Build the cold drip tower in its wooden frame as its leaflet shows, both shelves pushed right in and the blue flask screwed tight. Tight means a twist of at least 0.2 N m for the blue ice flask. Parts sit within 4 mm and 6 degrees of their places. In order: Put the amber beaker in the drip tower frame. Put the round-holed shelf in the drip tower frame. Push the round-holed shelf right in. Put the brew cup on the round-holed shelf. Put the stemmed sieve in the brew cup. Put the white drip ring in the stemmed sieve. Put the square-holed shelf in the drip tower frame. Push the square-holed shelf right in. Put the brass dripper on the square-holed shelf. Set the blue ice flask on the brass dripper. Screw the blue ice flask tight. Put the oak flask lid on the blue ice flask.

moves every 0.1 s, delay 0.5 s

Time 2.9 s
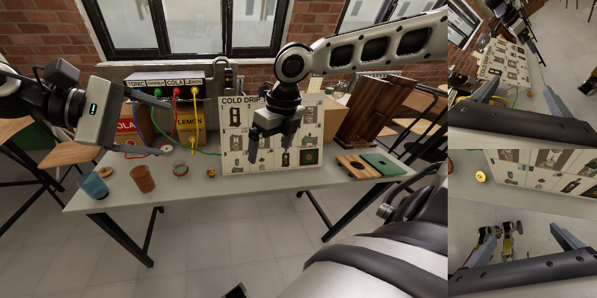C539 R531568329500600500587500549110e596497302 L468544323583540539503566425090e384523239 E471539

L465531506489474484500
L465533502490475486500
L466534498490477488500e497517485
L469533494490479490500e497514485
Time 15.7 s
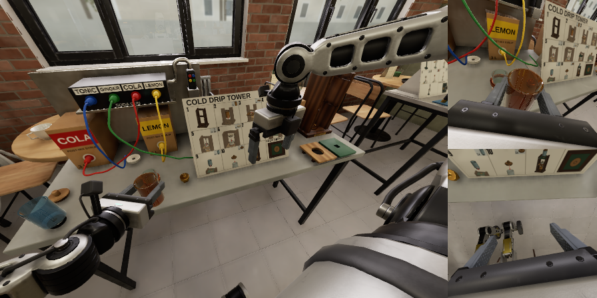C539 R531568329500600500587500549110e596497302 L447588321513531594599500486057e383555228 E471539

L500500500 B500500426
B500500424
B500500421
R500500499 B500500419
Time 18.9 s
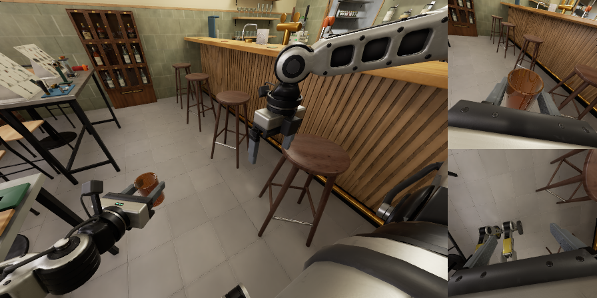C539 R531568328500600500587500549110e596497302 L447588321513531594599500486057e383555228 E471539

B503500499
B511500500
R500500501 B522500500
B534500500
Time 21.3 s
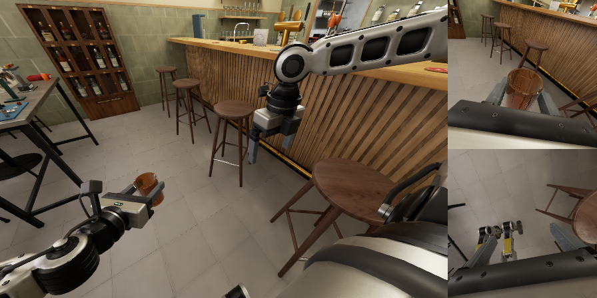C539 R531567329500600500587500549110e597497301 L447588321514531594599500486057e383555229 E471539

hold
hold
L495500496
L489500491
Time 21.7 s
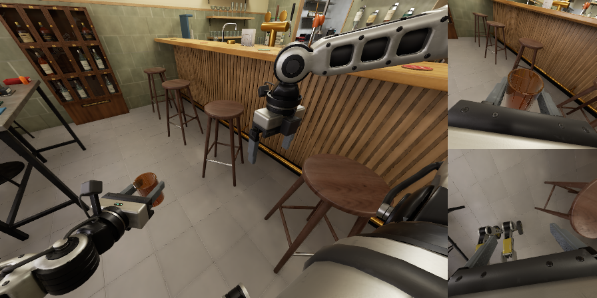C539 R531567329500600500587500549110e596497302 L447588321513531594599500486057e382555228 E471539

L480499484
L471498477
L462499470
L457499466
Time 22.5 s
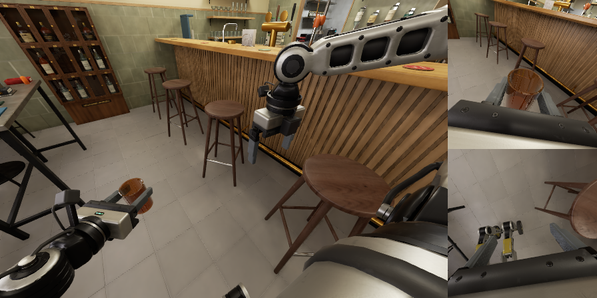C539 R531568329500600500587500549110e596497302 L439588314513531594599500486057e379552216 E471539

L454500469500489500500
L455500470500485500500
L457499471500480500500
L458498471501476500500
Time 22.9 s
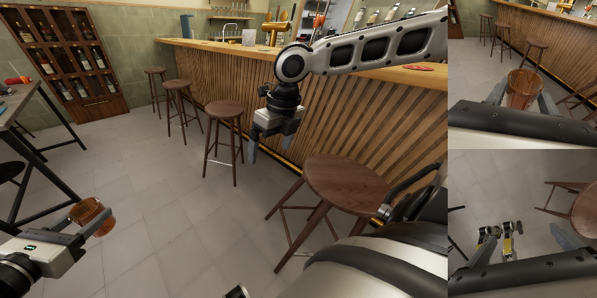C539 R531568329500600500587500549110e596497302 L419587298513531594599499487057e378544188 E471539

L458498471501473500500
L458499472500470500500
L459500471499468500500
L460499470499468500500
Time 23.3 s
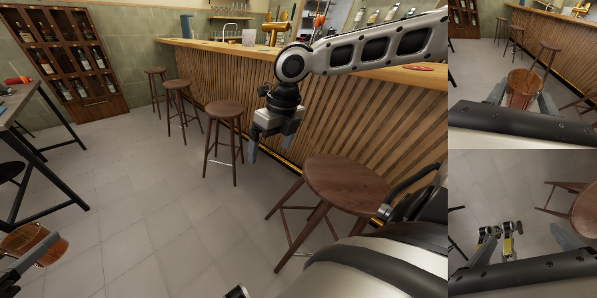C539 R531568329500600500587500549110e596497302 L398587283499531595600499502057e384535170 E471539

L461499469500468500500
L461500469500467500500
L461500469499467500500
L462499469499467500500
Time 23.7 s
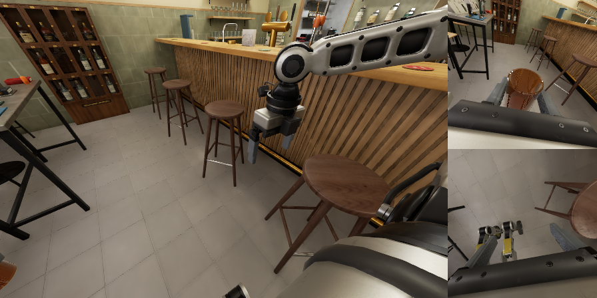C539 R531568329500600500587500549110e596497302 L378586269456530585589499546057e387529164 E471539

L463499467500467500500
L464499467500468500500
L466499468500468500500
L468499468500467500500
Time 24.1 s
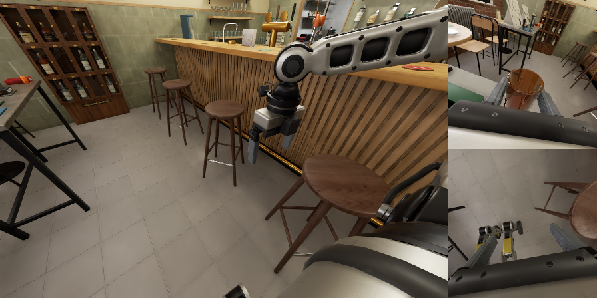C539 R531567329500600500587500549110e596497302 L360586255422531554556499583057e386532167 E471539

L468499468500467500500
L469499468500468500500e492507519
L473499470500470500500e493504519
L477498474500473500500
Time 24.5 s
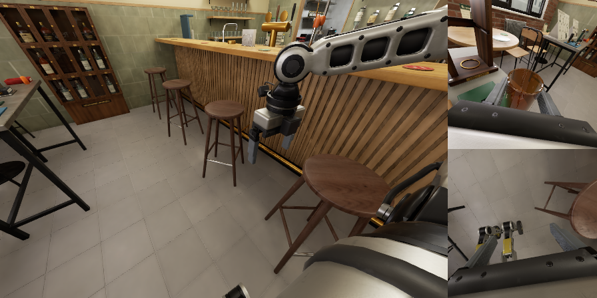C539 R531567329500600500587500549110e596497302 L346585242406531516517499599057e383535171 E471539

L484500481500481499500
L491500489500489499500
L496500495500495500500
L499500499500498500500
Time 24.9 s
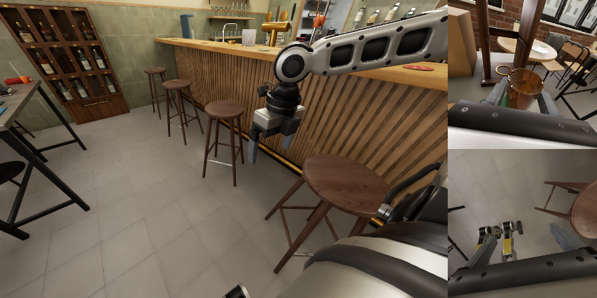C539 R531567329500600500587500549110e596497302 L330585226412531464462499593057e380539181 E471539

hold
hold
E506500
E524499
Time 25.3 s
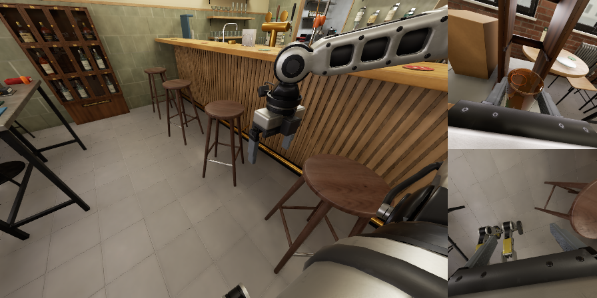C539 R531568329500600500587500549110e596497302 L324585219424531443440500580057e379541184 E471539

E552498
E583497
E611496
E634495
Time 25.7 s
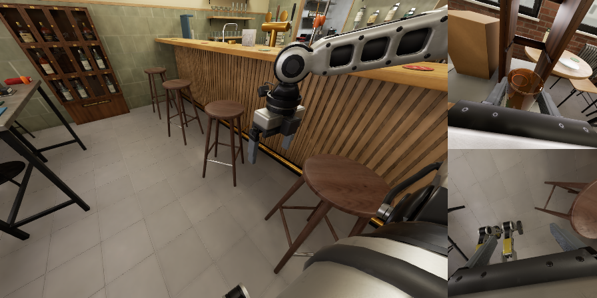C539 R531568328500600500588500548110e596497302 L323585219424531443440500580057e378541185 E471539

E650494
E658493
E657493
E648494
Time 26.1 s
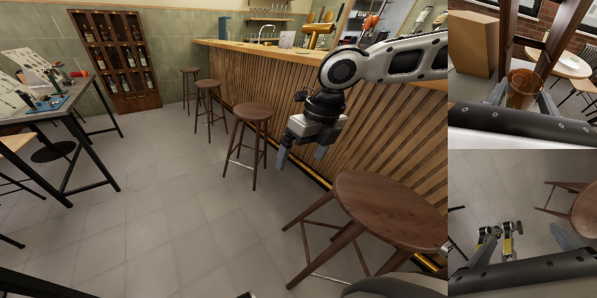C538 R560568314500600500598500520110e614497269 L329585273410531469467500594057e371541224 E489538

E630495
E606496
E575497
E543498
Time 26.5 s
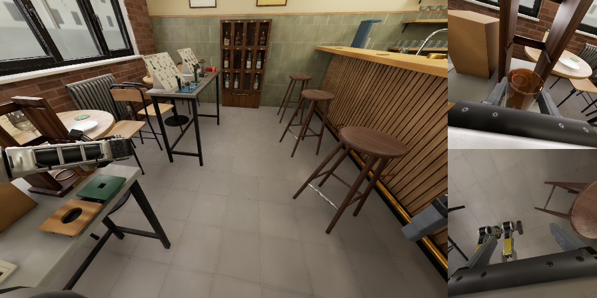C537 R596568267500600500593500462110e616498199 L381586360408531523525500597057e389541296 E522537

hold
hold
hold
hold
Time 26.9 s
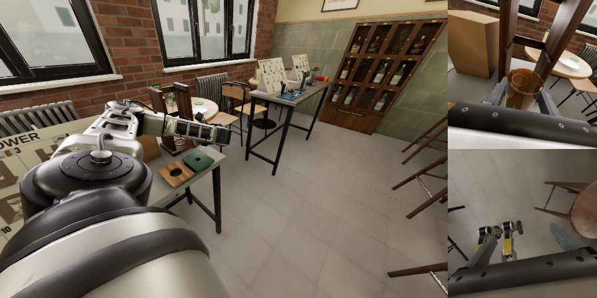C536 R601569210500600500559500419110e583498142 L468586403434531568572500569057e441542344 E554536

hold
hold
L496500504
L492500510
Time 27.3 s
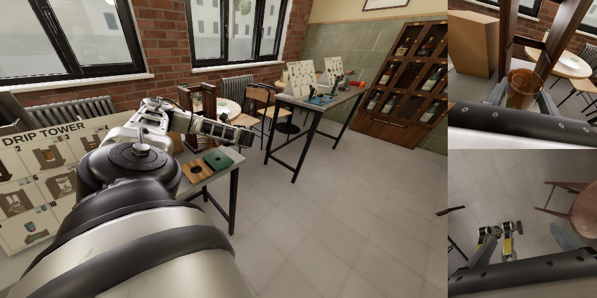C535 R599569199500600500550500413110e573498134 L486586405442531575579500561057e453542350 E560535

L486500518
L481500525
L479502528501500500500
L480504528
L480506527
L481508524
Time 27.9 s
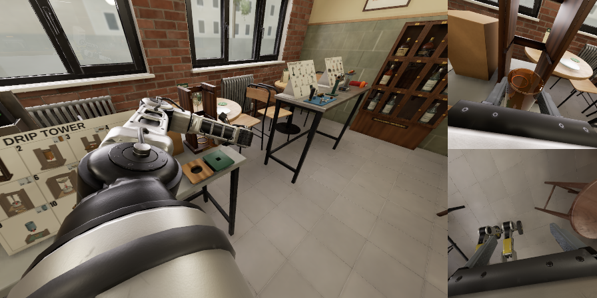C535 R599569199500600500550500413110e573498134 L484586408442531575579500561057e451541349 E560535

L483511522
L485511520
L489510515
L494507509
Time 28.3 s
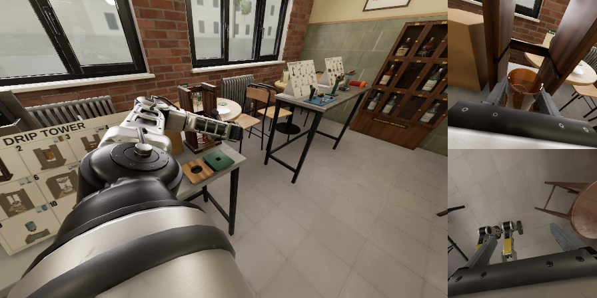C535 R599569199500600500550500413110e573498134 L475588421441531575579499562057e449541349 E560535

L498504503
L500502500
hold
L500500500500500501500
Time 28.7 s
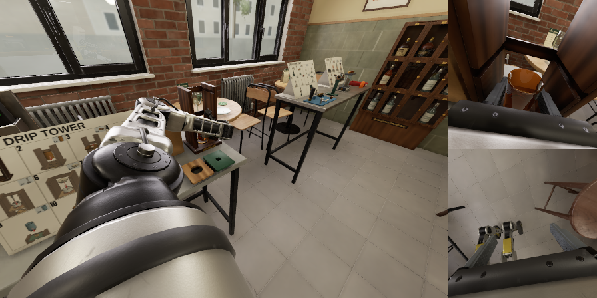C535 R599569199500600500550500413110e573498134 L467592430441530575579500562057e450542349 E560535

hold
hold
L500499500
hold
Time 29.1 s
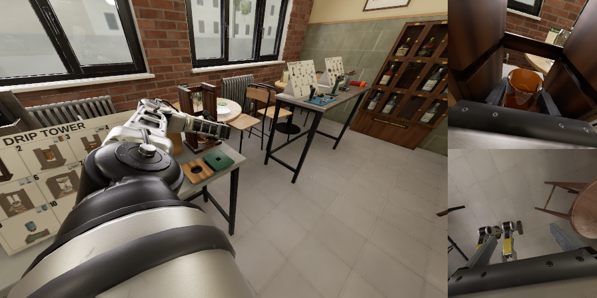C535 R599569199500600500550500413110e573498134 L466594432442531575579499562057e451543349 E560535

hold
L501501500
L502502500
L502504500
L500504500
L500505500
L501505500
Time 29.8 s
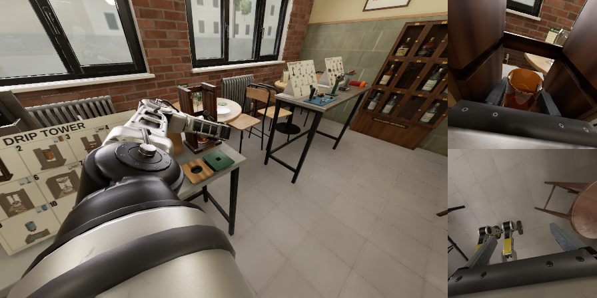C535 R599569199500600500550500413110e573498134 L466594432441530575579500562057e451543349 E560535

L501505500
L500505500
hold
L500500500
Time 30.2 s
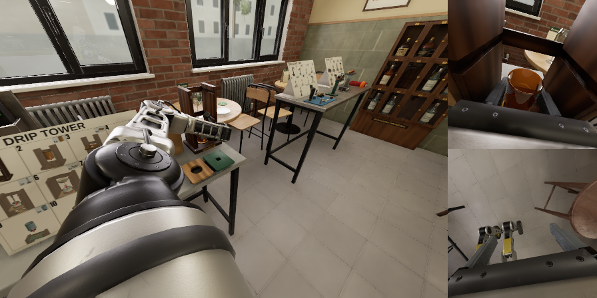C535 R599569199500600500550500413110e573498134 L467596432441530575579500562057e452544349 E560535

hold
hold
hold
hold
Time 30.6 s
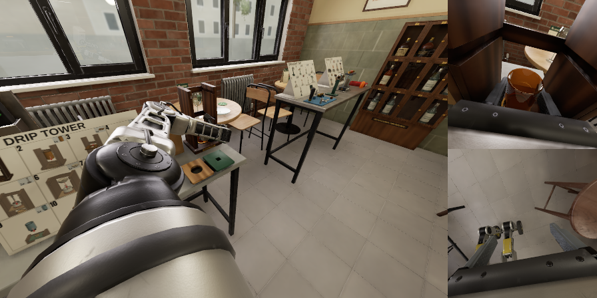C535 R599569199500600500550500413110e573498134 L467597432441530575579500562057e453544350 E560535

hold
L500501500500500500515
L500501500500500500512
hold
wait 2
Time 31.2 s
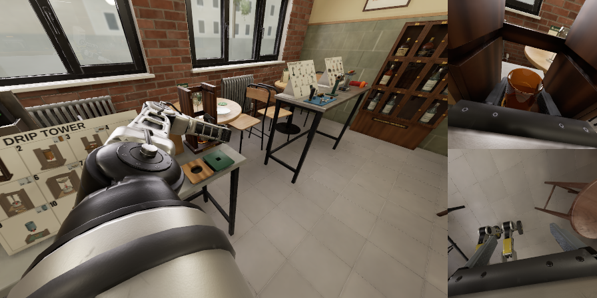C535 R599569199500600500550500413110e573498134 L467597432441530575579500562057e453544349 E560535

hold
L504498495
L508496489
L515493480
L521490472
L524489467
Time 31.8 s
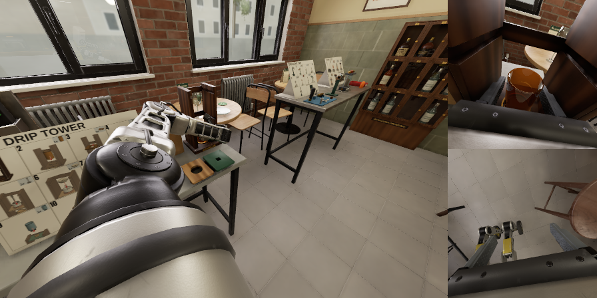C535 R599569199500600500550500413110e573498134 L467598432441530575579500562069e453544349 E560535

L524489465499500499500
L518491464495500496500
L510494464491499494500
L499498464486499490500
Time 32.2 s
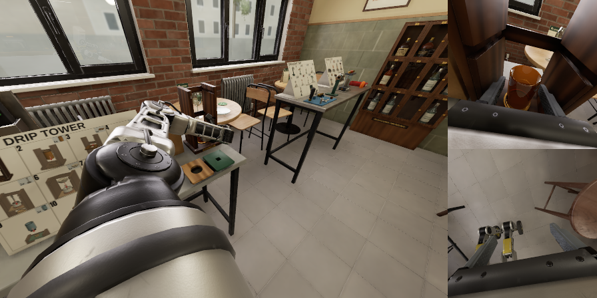C535 R599569199500600500550500413110e573498134 L472595425442530575579500561069e451543349 E560535

L491502463481500486475
L484504462478500483500
L480505461475499481500
L478505460473499480500e455476468
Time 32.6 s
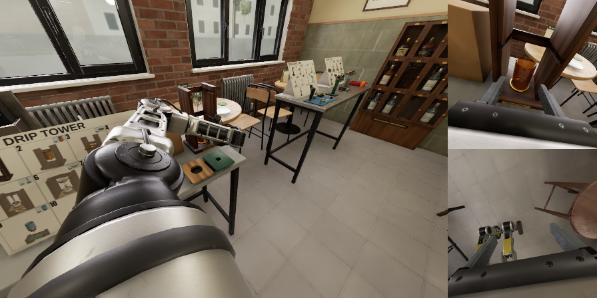C535 R599569199500600500550500413110e573498134 L481591409443536574579500561069e449541348 E560535

L479503459473500479500e457481463
L481503458474500479500e460486460
L482504458474500480500e468490462
L483505461476500482500e474494465
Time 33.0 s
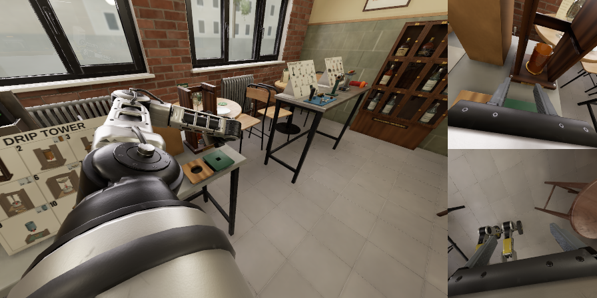C535 R599569199500600500550500413110e573498134 L478592395452562562579500561044e438534344 E560535

L485507467479500483500e479499470
L491515478486500488500
L496523490493500494500
L499522496
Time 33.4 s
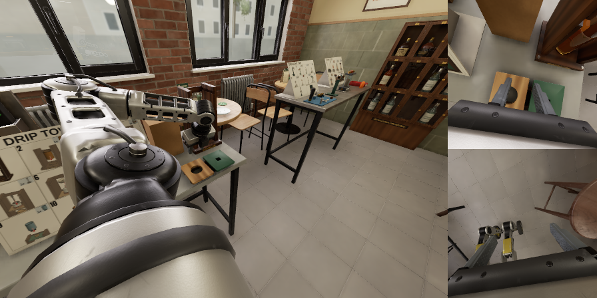C535 R599569199500600500550500413110e573498134 L468593375479594527579500561044e416524324 E560535

L499516499
L499508500
L499503500
hold
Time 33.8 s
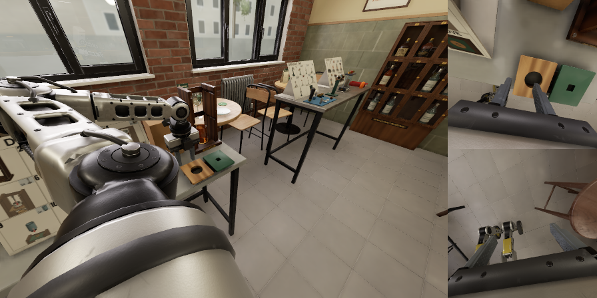C535 R599569199500600500550500413110e573498134 L463598364499600502579500561044e411524316 E560535

L500500500
hold
hold
L501506500
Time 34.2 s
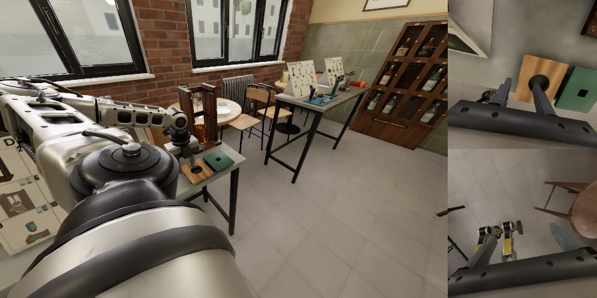C535 R599569199500600500550500413110e573499134 L462605362500600500579500561044e411525317 E560535

L502512500
L503516500
L503516499499499500500
L501513499
L500509500500500500500
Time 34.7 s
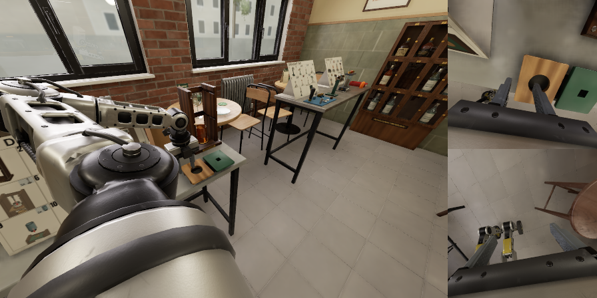C535 R599569199500600500550500413110e573499134 L462605362500600500579500561044e411525318 E560535

L500504501
hold
hold
L500500500500500500460
